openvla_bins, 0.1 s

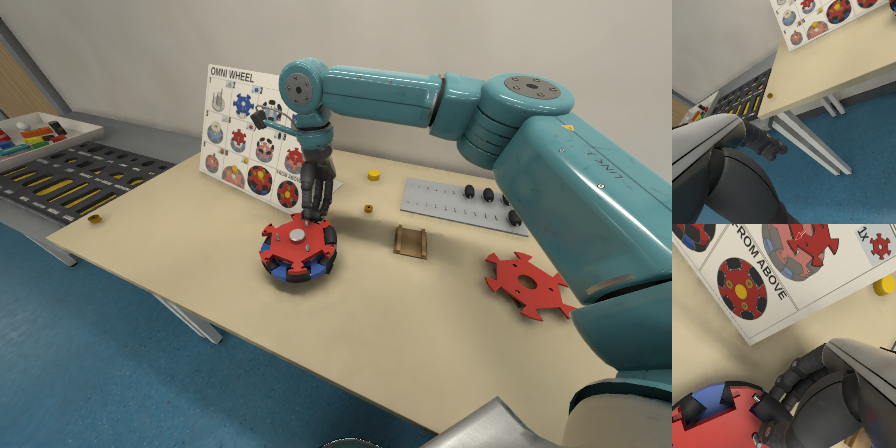R -47 -24 460, -15 98 9, 39 -2 92, 20, tips 16 29 124, 24 64 125, 7 64 126. L -478 204 89, 0 72 70, 22 68 -70, 96, tips 15 13 123, 24 -101 126, 6 -106 125. Base. Head -23 44. Camera 381, 0 -72 -70

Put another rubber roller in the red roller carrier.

128 129 129 132 122 134 13 128 128 128 128 128 128 128 128 128 128 128 128 128 128 128 255 128 128 128 128 128 128 128 128 128 128 128 128 128 128
